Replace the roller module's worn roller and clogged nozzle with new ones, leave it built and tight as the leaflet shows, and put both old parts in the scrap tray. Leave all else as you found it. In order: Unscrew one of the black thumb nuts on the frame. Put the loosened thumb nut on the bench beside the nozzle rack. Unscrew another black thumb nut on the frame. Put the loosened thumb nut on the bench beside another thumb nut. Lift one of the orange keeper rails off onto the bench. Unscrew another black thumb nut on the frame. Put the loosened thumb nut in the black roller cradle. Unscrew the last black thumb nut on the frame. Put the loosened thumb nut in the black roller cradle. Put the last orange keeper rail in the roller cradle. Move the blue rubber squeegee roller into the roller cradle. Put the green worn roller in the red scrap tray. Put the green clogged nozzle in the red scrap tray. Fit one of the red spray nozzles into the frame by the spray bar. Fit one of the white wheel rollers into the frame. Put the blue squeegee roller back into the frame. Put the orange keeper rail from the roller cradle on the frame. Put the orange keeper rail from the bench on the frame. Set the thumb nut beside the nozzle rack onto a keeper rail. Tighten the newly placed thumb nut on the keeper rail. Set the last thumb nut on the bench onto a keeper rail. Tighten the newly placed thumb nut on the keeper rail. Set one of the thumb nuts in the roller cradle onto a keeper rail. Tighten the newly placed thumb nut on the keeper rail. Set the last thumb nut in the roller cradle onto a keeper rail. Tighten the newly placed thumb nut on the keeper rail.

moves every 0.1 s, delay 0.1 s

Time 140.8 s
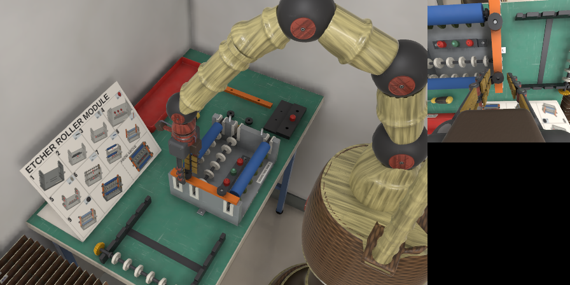C550 R482773452501600500451500413042e548623436

hold
R501498500500503500500
R501497500500521500500
R502498500500540500500
R502498501500549500500
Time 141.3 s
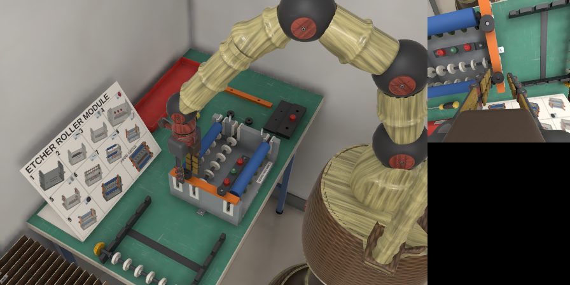C550 R482772452501600500433500426042e548623436

R502498501500551500500
R501498500500551501500
R501499500500551501500
R502499500500551500500
R502498501500551500500
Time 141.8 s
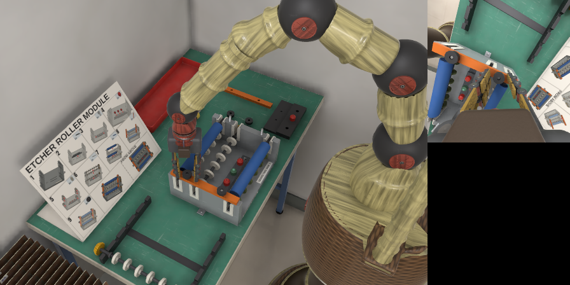C550 R482773452500600500401500512042e548623436

R501498501500550500500
R501498500500550500500
R501498500500551500500
R502498500500551500500
R502499501500551500500
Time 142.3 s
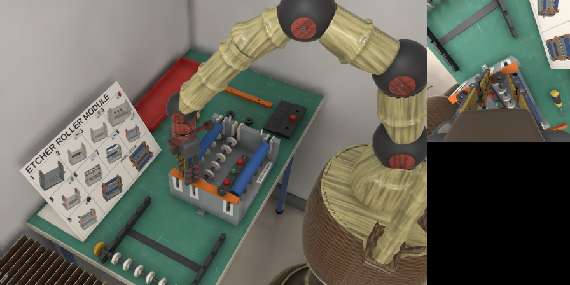C550 R482772452500600500445500583042e548623436

R502499501500551501500
R501498500500550501500
R501498500500550500500
R501498500500551500500
R502498501500551500500
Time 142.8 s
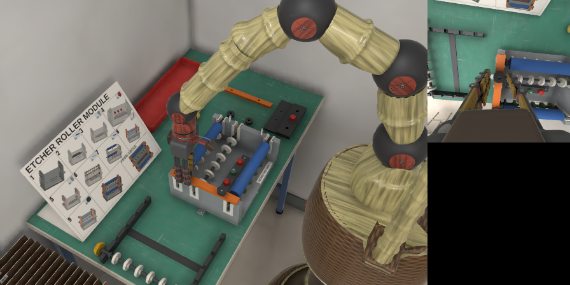C550 R482773452500600501537499593042e548623436

R502498501500551500500
R502498500500551501500
R501498500500550501500
R501498500500550500500
R501498501500551500500
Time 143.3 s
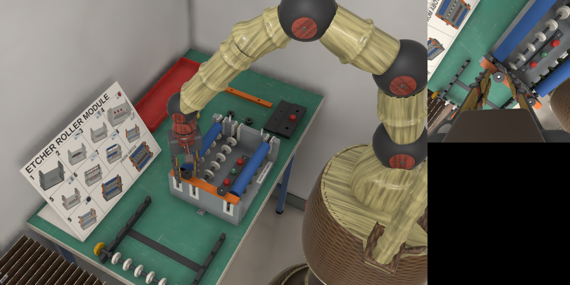C550 R482772452500600501599500514042e548623436

R501499501500551500500
R502499500500551501500
R502498500500550501500
R502498500500550500500
R501498501500551500500
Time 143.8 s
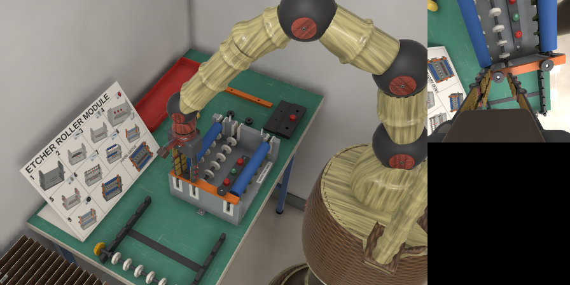C550 R482772452501600501568500427042e548623436

R501499501500551500500
R501498500500547501500
R502498500500529501500
R502498500500510500500
hold
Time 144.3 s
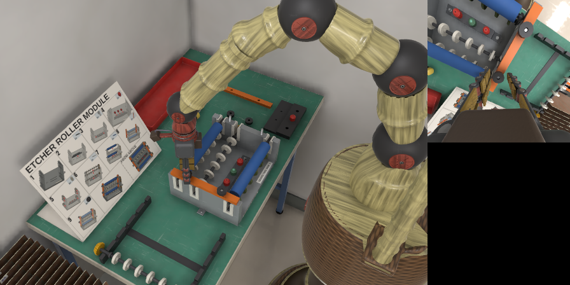C550 R482772452501600500502500400042e548623436

R501498500500500500476
hold
hold
hold
hold
hold
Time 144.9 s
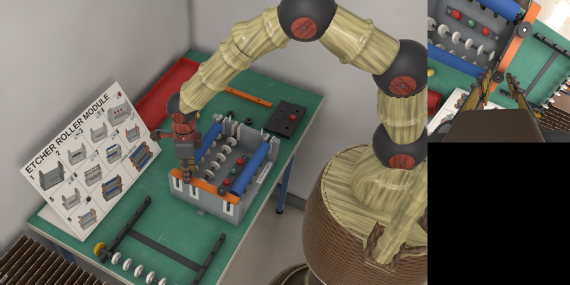C550 R482772452501600500500500400037e548623436

hold
hold
hold
hold
hold
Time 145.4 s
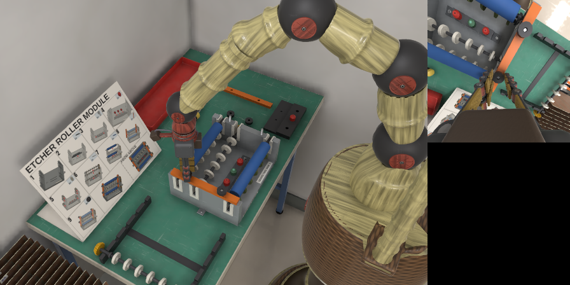C550 R482772452501600500500500400027e548623436

hold
R501499500500478500500
R501499500500457500500
R501499500500450500500
R501499500500449500500
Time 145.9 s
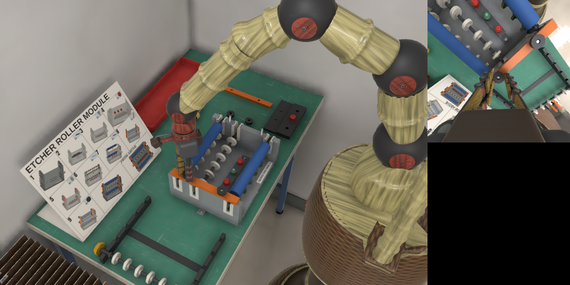C550 R482772452501600501540500408027e548623436

R501499500499449500500
R501499500499449500500
R501499500500449500500
R501499499500449500500
R501499499499449500500
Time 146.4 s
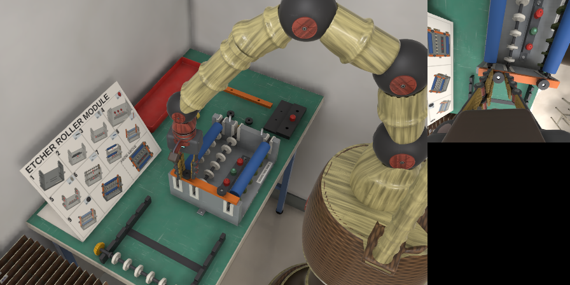C550 R482772452500600501598500480027e548623436

R501499499499448500500
R501499499500448500500
R501499499500449500500
R501499499500449500500
R501499498500449499500
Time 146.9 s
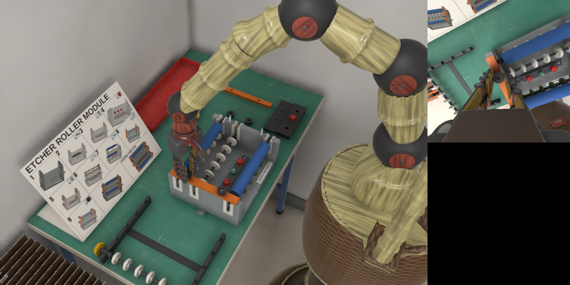C550 R482772453499600501572500569027e548623436

R501499498500449499500
R501499498500449500500
R502499498500449500500
R502499498500449500500
R502499498500449500500
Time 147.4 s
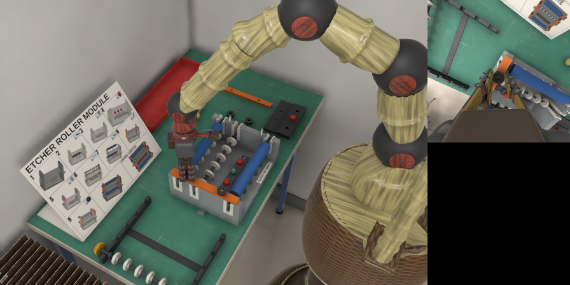C550 R482772453499600501485499599027e548623436

R502499498500449499500
R502499498500449499500
R502499499500448500500
R502499499499448500500
R502500499499449500500
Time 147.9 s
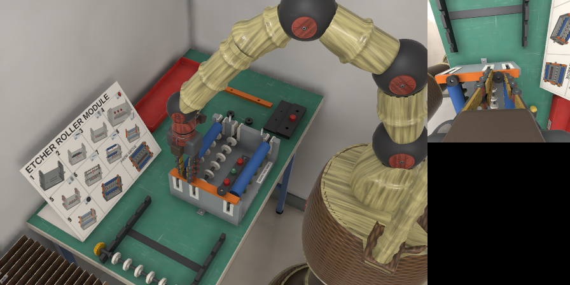C550 R482772453499600500415499553027e548623436

R502500499500449500500
R502500499500449500500
R502500499499449499500
R502500500500449499500
R502500500500449500500
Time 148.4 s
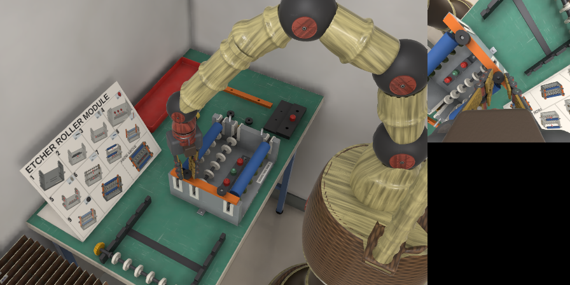C550 R482772453500600499412500452027e548623436

R502500500500452500500
R502500500500470500500
hold
R502500500500498500500
hold
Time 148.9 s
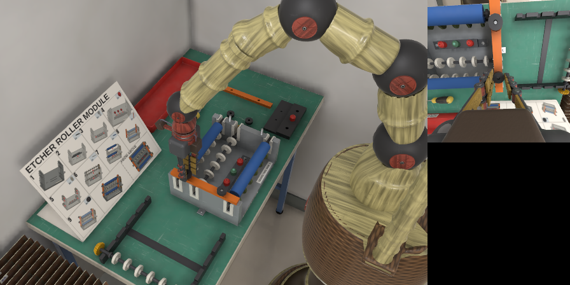C550 R482772452500600500450500413027e548623436

hold
R502500500500501500515
hold
hold
R502499500500500500500
hold
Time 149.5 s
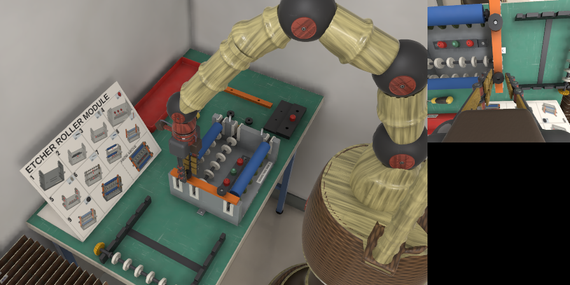C550 R482773452501600500450500413036e548623436

hold
hold
hold
R501498500500504500500
R501498500500521500500
R502498501500540500500
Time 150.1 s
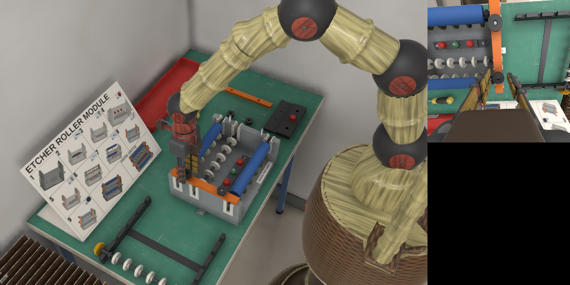C550 R482772452501600500449500414042e548623436

R502498501500549500500
R502498500500551500500
R501498500500551500500
R501498500500551500500
R501499500500551500500
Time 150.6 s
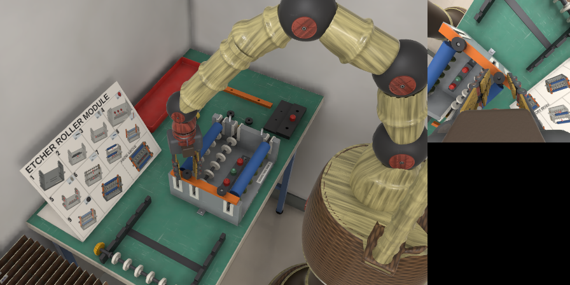C550 R482772452500600499403500474042e548623436

R502499500500550500500
R502498501500550500500
R501498501500551500500
R501498500500551500500
R502499500501551500500
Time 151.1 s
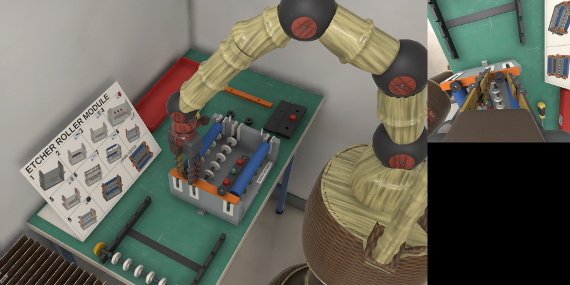C550 R482772452500600499423500564042e548623436

R502498501501550500500
R501498500500550500500
R501498500500551501500
R502499501500551501500
R502498501500551500500
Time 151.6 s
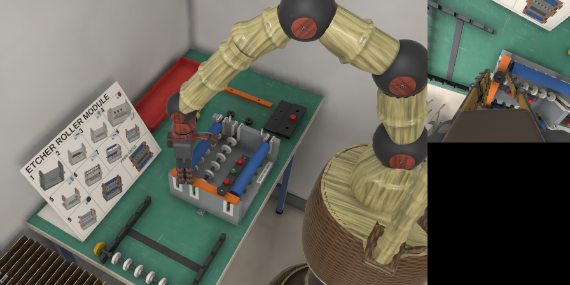C550 R482772452500600501518499598042e548623436

R501498500500551500500
R501498500500550500500
R502499500500550500500
R501498501500551501500
R501498501500551501500
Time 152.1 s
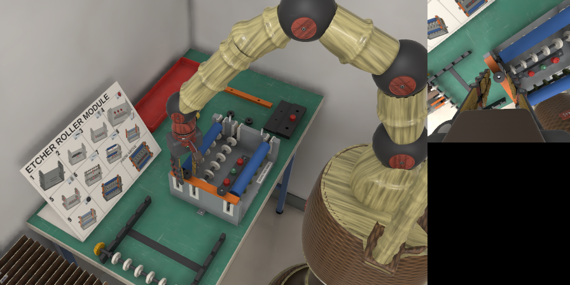C550 R482772452500600501591499542042e548623436

R502498500500551500500
R502498500500550500500
R501498500500550501500
R501498500500551501500
R502499501500551500500
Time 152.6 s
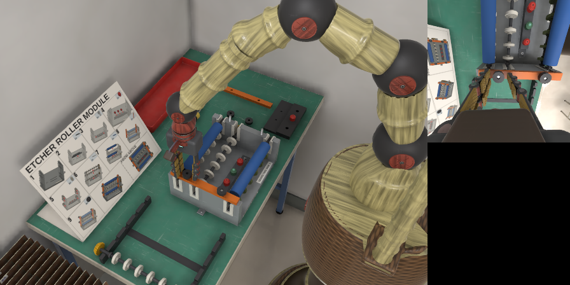C550 R482772452501600501591500458042e548623436

R502499501500551500500
R501498500500551500500
R501498500500547501500
R501498500500529501500
R502498500500510500500
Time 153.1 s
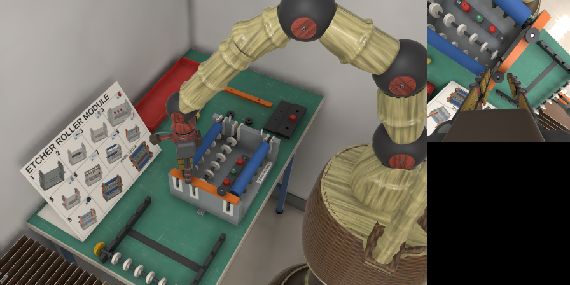C550 R482772452501600500509500400042e548623436

hold
R502499501500500500476
hold
hold
R501498500
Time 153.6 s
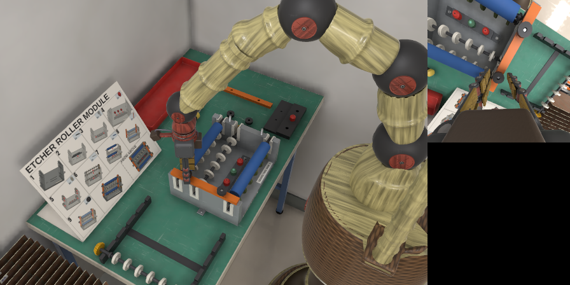C550 R482772452501600500500500400042e548623436

hold
hold
hold
hold
hold
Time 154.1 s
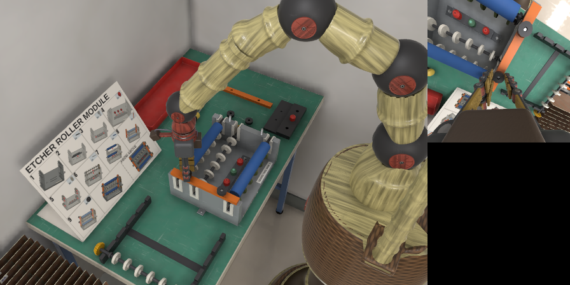C550 R482772452501600500500500400027e548623436

hold
hold
hold
R502498500500478500500
R502498500500457500500
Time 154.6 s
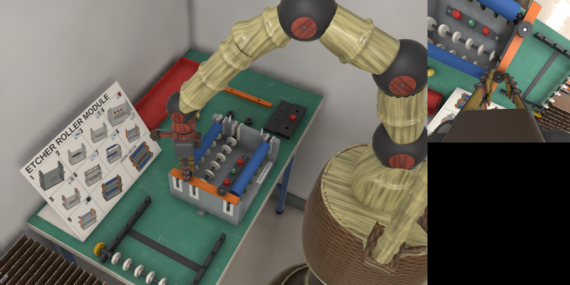C550 R482772452501600500500500400027e548623436

R502498500500450500500
R502498500500449500500
R502498500500449500500
R502498500500449500500
R502498500500449500500
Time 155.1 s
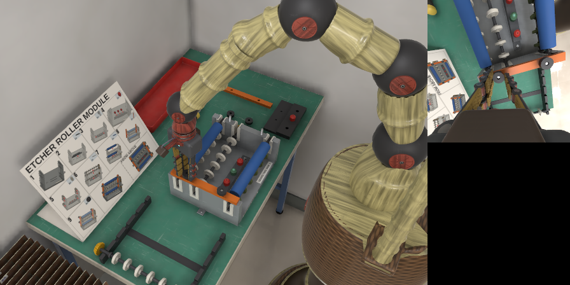C550 R482772452500600501572500430027e549623436

R501498500500449500500
R501498500500450499500
R501499500500450499500
R501499500499449500500
R501499500499449500500
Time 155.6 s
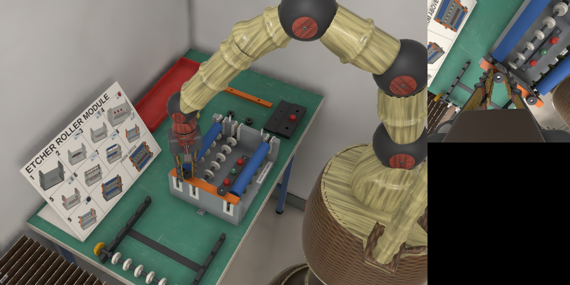C550 R482772452500600501596500528027e548623436

R501499500500449500500
R501499499500449500500
R501499499500449500500
R501499499500449500500
R501499499500449500500
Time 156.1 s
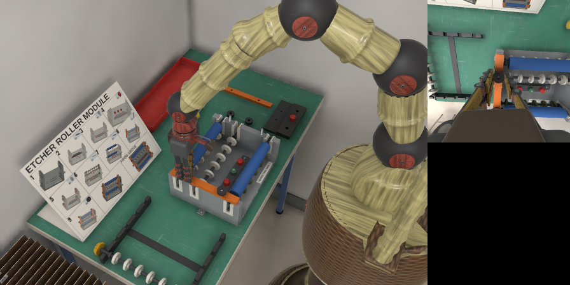C550 R483772453499600500532500595027e548623436

R501499499500450500500
R501499499500450500500
R501499499500449500500
R501499499500449500500
R501499499500449500500
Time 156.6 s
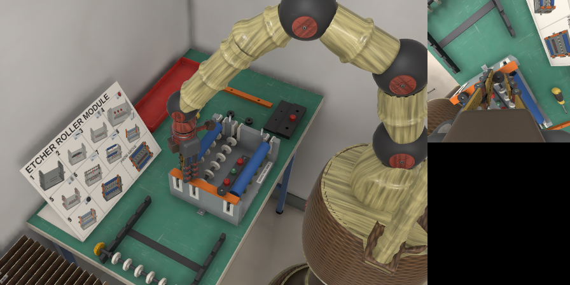C550 R482772453499600500441500581027e548623436

R501499498500449500500
R502499498500449500500
R502499499500450500500
R502499499500450500500
R502499499500449500500
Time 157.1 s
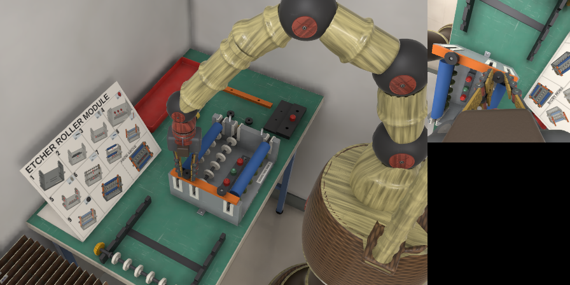C550 R482772453500600500400500498027e548623436

R502499499500449500500
R502499499500449499500
R502499499500453499500
R502499499500471500500
R502499499500489500500
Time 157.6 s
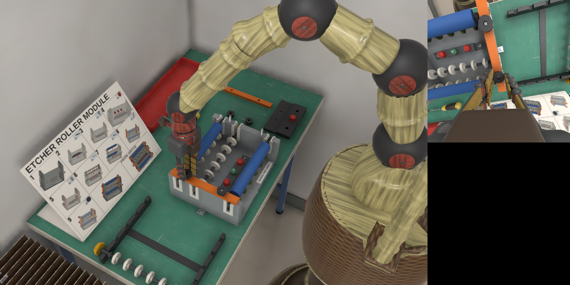C550 R482772453501600500443500418027e548623436

hold
hold
R502499499500501500515
hold
hold
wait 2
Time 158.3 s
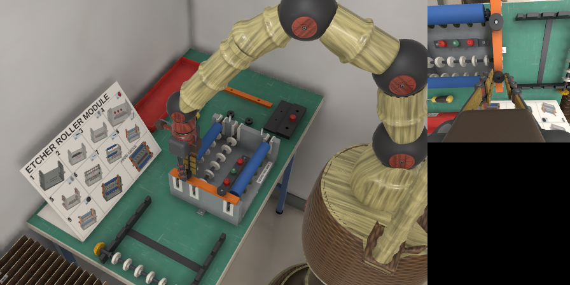C550 R482772453500600500451500413027e548623436

hold
hold
hold
hold
hold
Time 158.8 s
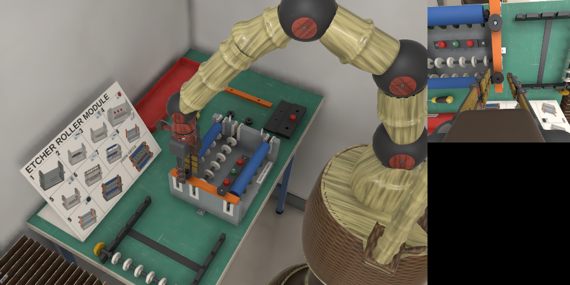C550 R482772452501600500451500413042e548623436

R501497500500504500500
R501497500500521500500
R501498501500540500500
R502498501500549500500
R502498501500551501500
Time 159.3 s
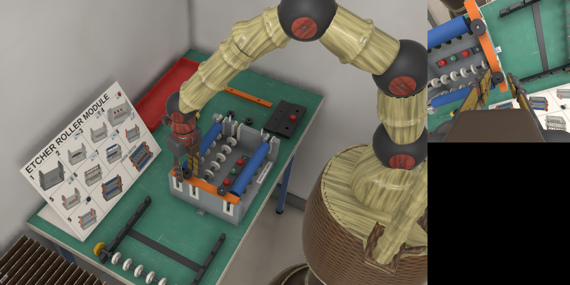C550 R482772452501600500420500440042e548623436

R501498500500551501500
R502499500500551500500
R502499500500551500500
R501499500500551500500
R501498501500550500500
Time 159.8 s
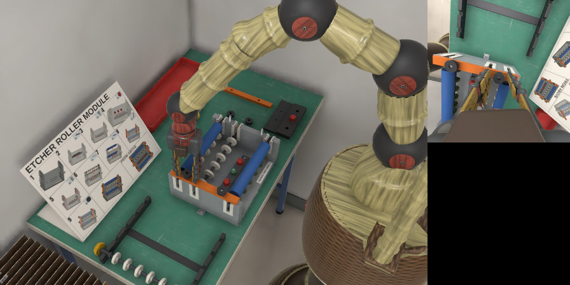C550 R482772452500600500405500531042e548623436

R502498501500550500500
R502498501500551500500
R502498500500551500500
R502498500500551501500
R501498500500550501500
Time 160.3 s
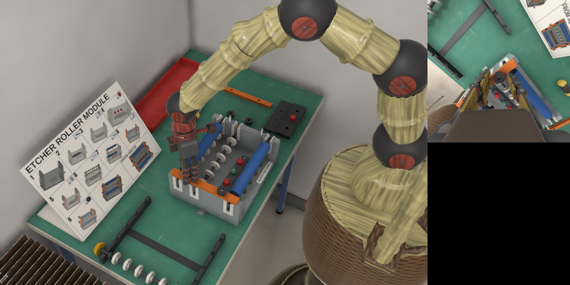C550 R482772452500600500471500596042e548623436

R501498500500550500500
R501498500500551500500
R502499500500551500500
R502499501500551500500
R502498501500551500500
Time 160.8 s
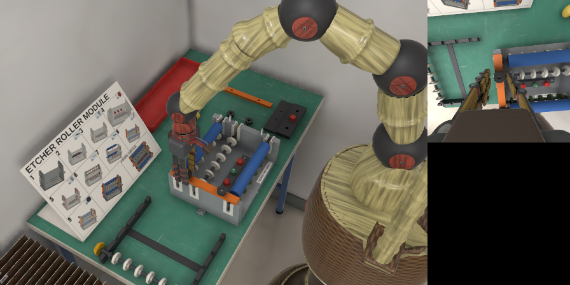C550 R482772452500600501562499579042e549623436

R501498500500550500500
R501498500500550501500
R501498500500551501500
R502498501500551500500
R502498501500551500500
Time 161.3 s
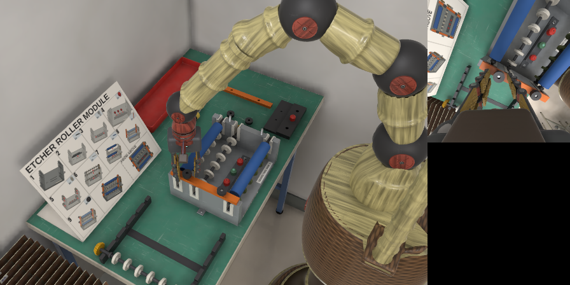C550 R482772452500600501600500504042e549623436

R501499500500550501500
R501498500500550501500
R502498500500551500500
R502498501500551500500
R501499500500551500500
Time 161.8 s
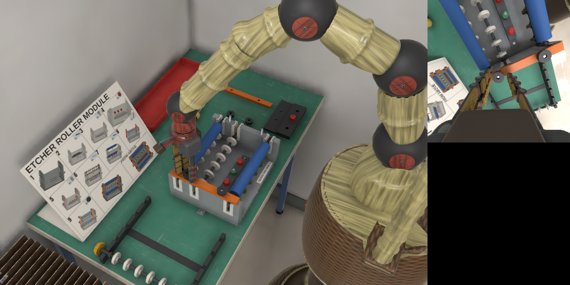C550 R482772452501600501561500421042e549623436

R501498500500547501500
R501498500500529501500
R502498501500510500500
hold
R501499500500500500476
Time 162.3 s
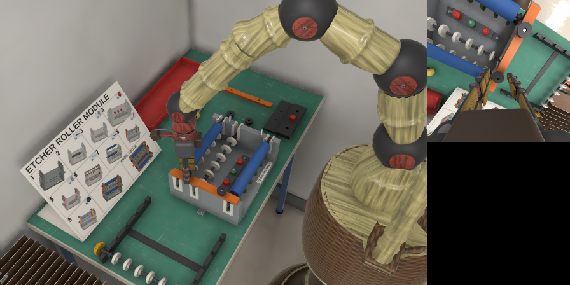C550 R482772452501600500500500400042e549623436

hold
hold
hold
hold
hold
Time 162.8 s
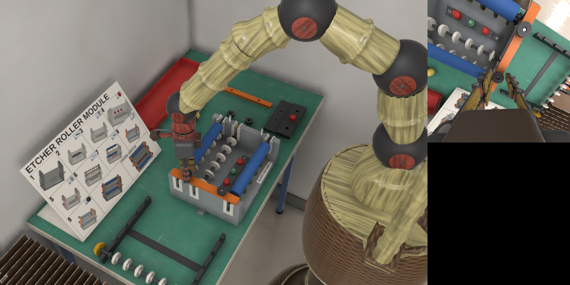C550 R482772452501600500500500400031e548623436

hold
hold
hold
hold
hold
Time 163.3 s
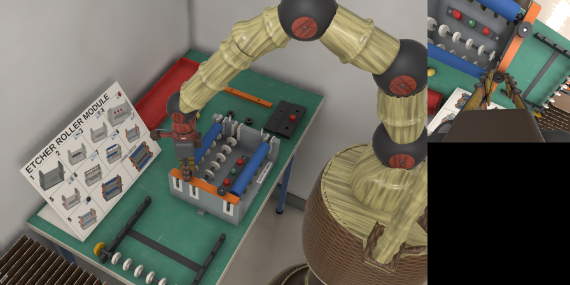C550 R482772452501600500500500400027e548623436

hold
R501495500
R501493500500496500500
R501493500500479500500
R501493499500461500500
R501493499499452501500
R501493499499450501500
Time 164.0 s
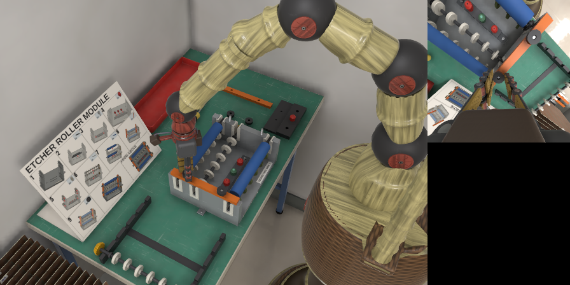C550 R482772452501600501530500405027e549623436

R501493499500450500500
R501493499500450500500
R501493499500449500500
R501493499499449500500
R501493499499450500500
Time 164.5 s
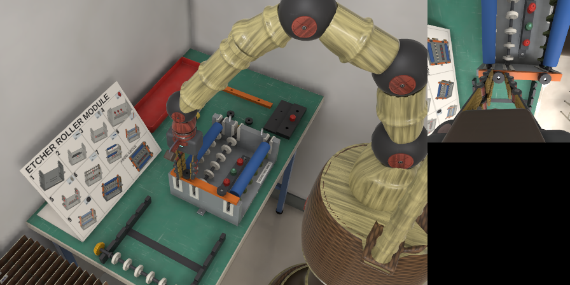C550 R482772452501600501595500467027e549622436

R501493499499450500500
R501493499499450500500
R501493499500450500500
R501493499500450500500
R501493499499453500500
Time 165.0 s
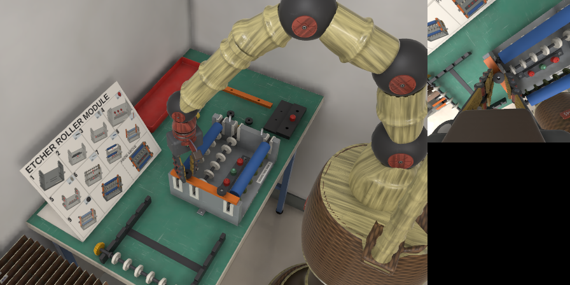C550 R482772452500600501582500557027e549622436

R502496499499470500500
hold
hold
hold
R502494499
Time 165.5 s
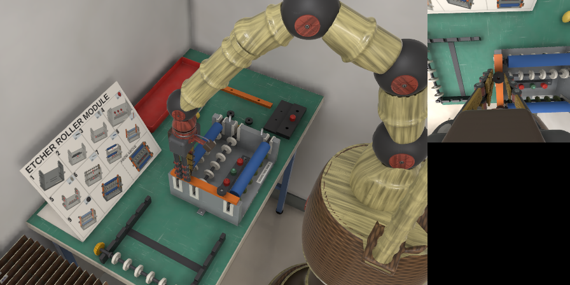C550 R482770452499600501549500587027e550622436

R502489500
R502486500
R500488499500501500500
R492494491500507499500
R482499481500513499500
